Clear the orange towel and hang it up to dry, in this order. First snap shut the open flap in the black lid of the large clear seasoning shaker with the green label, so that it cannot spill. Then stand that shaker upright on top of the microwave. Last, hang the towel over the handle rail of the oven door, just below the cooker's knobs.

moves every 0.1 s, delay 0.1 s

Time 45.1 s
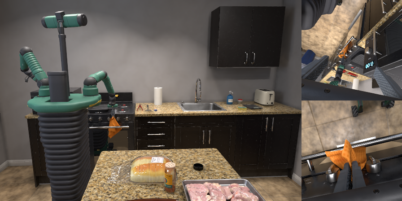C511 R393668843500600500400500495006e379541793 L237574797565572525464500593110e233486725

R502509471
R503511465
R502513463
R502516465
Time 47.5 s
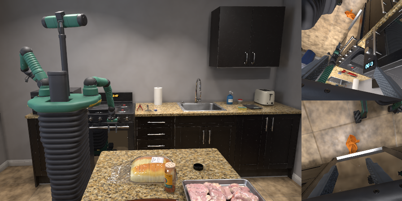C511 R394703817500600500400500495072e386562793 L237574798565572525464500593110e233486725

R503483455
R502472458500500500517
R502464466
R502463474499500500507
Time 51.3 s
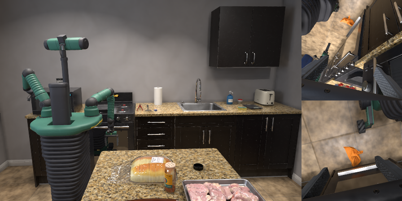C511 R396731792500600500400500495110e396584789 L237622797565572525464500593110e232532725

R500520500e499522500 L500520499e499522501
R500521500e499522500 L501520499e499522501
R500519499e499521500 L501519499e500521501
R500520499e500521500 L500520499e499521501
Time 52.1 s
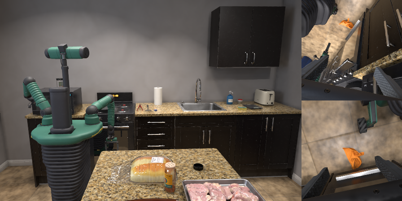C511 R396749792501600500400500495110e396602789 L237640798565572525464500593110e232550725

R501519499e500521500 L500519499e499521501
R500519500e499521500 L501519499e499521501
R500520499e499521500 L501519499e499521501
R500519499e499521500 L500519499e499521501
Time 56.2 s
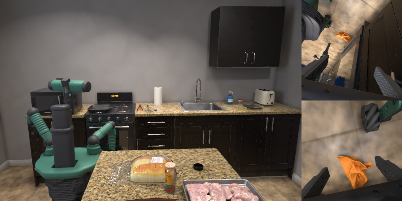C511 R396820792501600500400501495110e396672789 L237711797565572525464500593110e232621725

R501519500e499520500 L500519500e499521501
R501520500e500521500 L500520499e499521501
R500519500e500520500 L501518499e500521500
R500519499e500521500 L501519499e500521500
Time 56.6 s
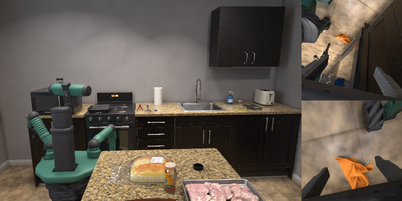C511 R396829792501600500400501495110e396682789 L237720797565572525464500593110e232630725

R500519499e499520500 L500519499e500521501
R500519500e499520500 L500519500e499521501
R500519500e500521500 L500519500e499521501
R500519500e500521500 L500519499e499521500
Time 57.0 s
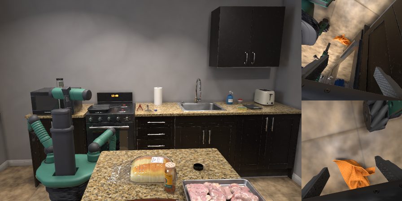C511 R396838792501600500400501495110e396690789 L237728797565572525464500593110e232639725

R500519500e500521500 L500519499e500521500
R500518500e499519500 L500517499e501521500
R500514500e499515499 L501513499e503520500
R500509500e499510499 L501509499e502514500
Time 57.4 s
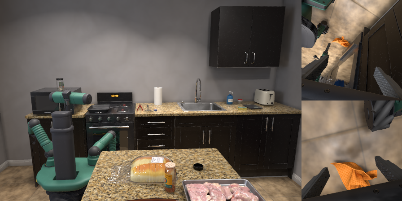C511 R396846792501600500400500495110e396699789 L237737797565572525464500593110e232648725

R500504500e500506500 L500504500e500507501
Re501503500
Re499503501
hold
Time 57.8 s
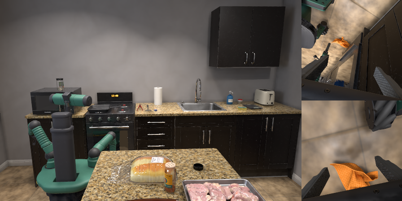C511 R396848792501600500400500495110e396701788 L237739797565572525464500593110e233651725

hold
hold
R502502502500496501497
R503505504500492501492
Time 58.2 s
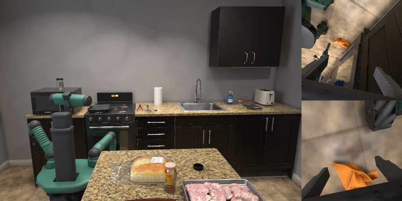C511 R396848792500600500400500494110e395702789 L237739797565572525464500593110e233651725

R505508506501489500500
R506509508501485500494
R507511509500483500500
R508512510500483500494
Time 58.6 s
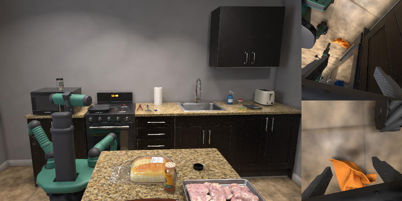C511 R398852795500600500403500475096e397705789 L237739797565572525464500593110e233651725

R508512510500482500500
R508512510501482500494
R508512510501482500500
R508512510500482500494
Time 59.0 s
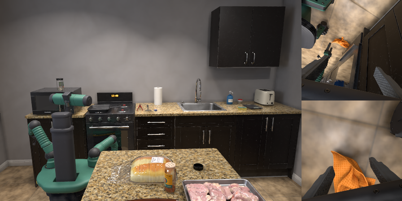C511 R401858799500600500413500450084e398711789 L237739797565572525464500593110e233651725

R507512510500482500500
R507512510501482500494
R506513509501483500500
R506514507501484500500
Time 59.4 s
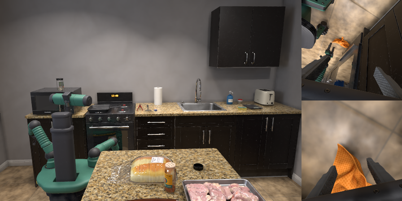C511 R405864804499600500430500429072e400718789 L237739797565572525464500593110e233651725

R505519505501489500500
R503525504500495500500
R501529503
R500528501
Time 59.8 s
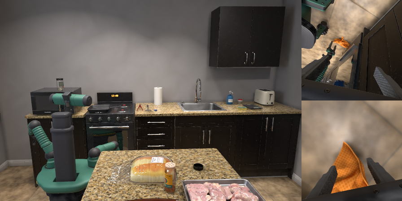C511 R406874806499600499440499420072e402728787 L237739797565572525464500593110e233651725

R500521500
R501515500
R501512500
R500511500
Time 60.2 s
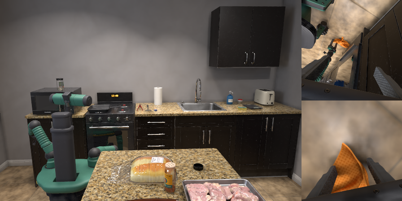C511 R406883806499600499440499420072e401739785 L237739797565572525464500593110e233651725

R499506500
hold
hold
hold
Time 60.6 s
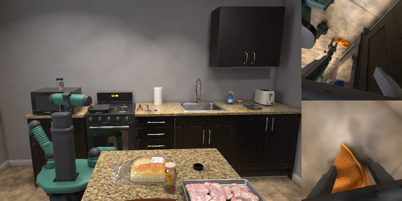C511 R406885806500600500440500420072e401742784 L237739797565572525464500593110e233651725

R500502500500500500500
R500503500
hold
hold
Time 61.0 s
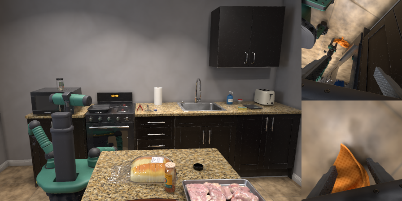C511 R406885806500600501440501420072e400742784 L237739797565572525464500593110e233651725

R499502500500500501488
R499502500499500501476
R498502499
R496502497499500501490
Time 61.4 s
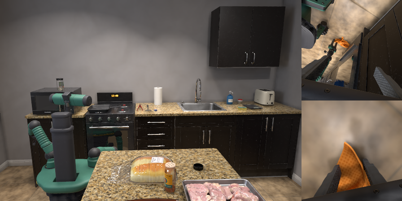C511 R407885807500600501440501420048e400742784 L237739797565572525464500593110e233651725

R496502497499500501490
R496502498499500501490
R496502498499500501490
R496502498499499501490
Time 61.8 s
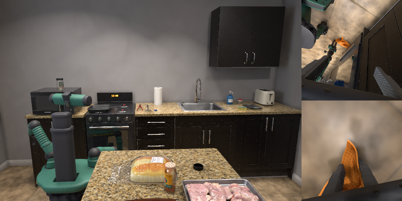C511 R407885807501600502440502420029e400742785 L237739797565572525464500593110e233651725

R496502497498499501490
R495502497498500501490
R496502498499500501490
R496502498499500501492
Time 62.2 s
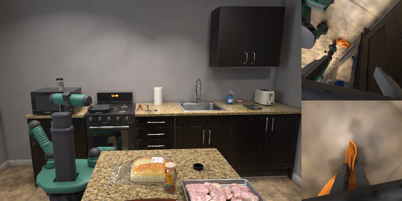C511 R406885808501600501440501420010e399742785 L237739797565572525464500593110e233651725

R496502498499500501495
R497501497
hold
hold
R498500498
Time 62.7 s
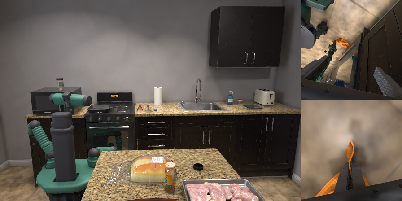C511 R406885808501600501440501420006e399742785 L237739797565572525464500593110e233651725

R498500498499500501490
hold
hold
R498489496
R497477495
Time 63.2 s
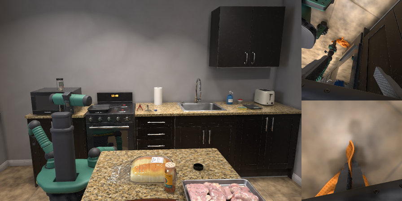C511 R405885807500600500440501420005e399742785 L237739797565572525464500593110e233651725

R499465496
R499459495
R499455494
R498455494
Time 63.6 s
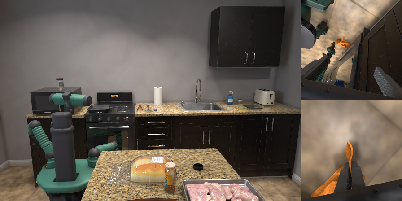C511 R405872805500600501440501420005e400728788 L237739797565572525464500593110e233651725

R498455494
R499454495
R499451496500503501500
R499448497500507501500
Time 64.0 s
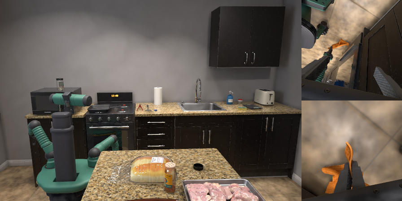C511 R404853803500600501440501420005e400708788 L237739797565572525464500593110e233651725

R499446498499509501500
R499445498499509500500
R499445498499509500500
R499445498499510501500
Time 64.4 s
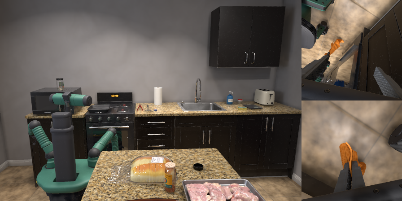C511 R404831802500600501432501427005e398687782 L237739797565572525464500593110e233651725

R499445499499510501500
R499445499499510501500
R499445499499510500500
R499446499500510500500
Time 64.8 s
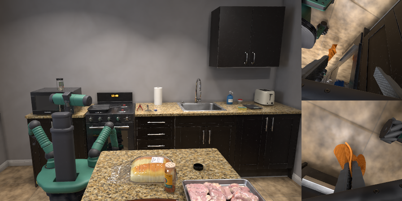C511 R403807801500600501422500437005e395668771 L237739797565572525464500593110e233651725

R499445499500509501500
R499445498499509501500
R499445498499510501500
R499445499499510501500
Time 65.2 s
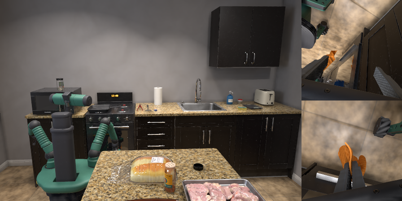C511 R403784801500600501415501448005e388653756 L237739797565572525464500593110e233651725

R499445499499510501500
R499445499499510500500
R499445499499510500500
R499445499499509501500
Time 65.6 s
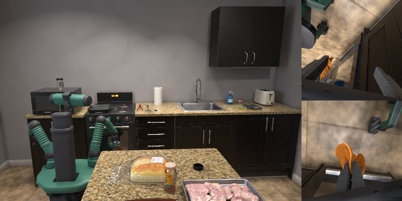C511 R402761801500600501408500460005e381645742 L237739797565572525464500593110e233651725

R499445498499509501500
R499445498500510501500
R499445499500510500500
R499445499499510500500
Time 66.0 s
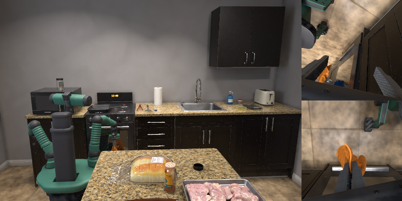C511 R402738800500600501404500473005e376642731 L237739797565572525464500593110e233651725

R500445499499510501500
R500446499499509501500
R499451498499508500500
R499459498500507500500
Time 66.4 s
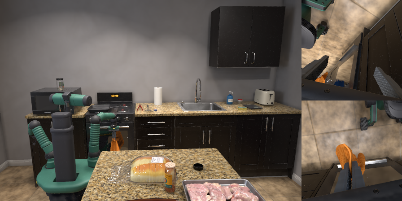C511 R401716800500600501401500486005e373641727 L237739797565572525464500593110e233651725

R500471499500506501500
R500481499
R501490500499502500500
hold
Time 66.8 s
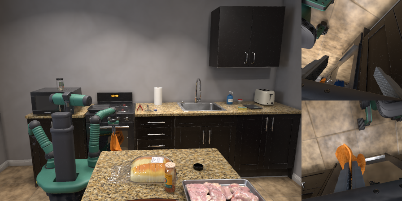C511 R401703799499600501400499493005e373641726 L237739797565572525464500593110e233651725

R500499499
R500499499
hold
hold
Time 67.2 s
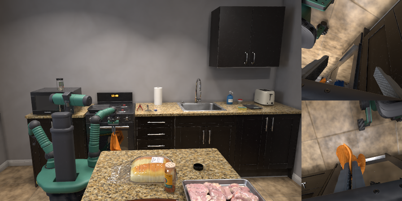C511 R401702799500600500400500494005e373641727 L237739797565572525464500593110e233651725

hold
hold
hold
hold
